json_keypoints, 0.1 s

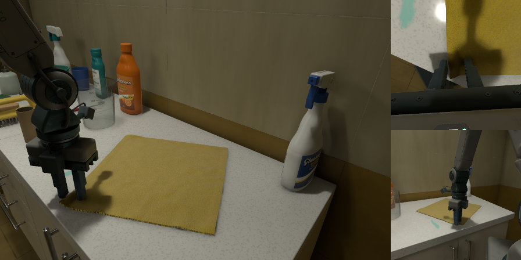R 313 -244 21, 0 1 -100, -17 -99 -1, 28. Camera -106 -457 372, 89 -8 -44, -7 -100 4
{"arm": {"points": [313.2, -245.1, 140.7, 316.8, -220.0, 20.9, 308.5, -267.7, 20.5]}}

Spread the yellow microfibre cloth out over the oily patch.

{"arm": {"points": [313.9, -244.8, 144.1, 317.2, -220.3, 24.2, 309.0, -267.9, 24.0]}}
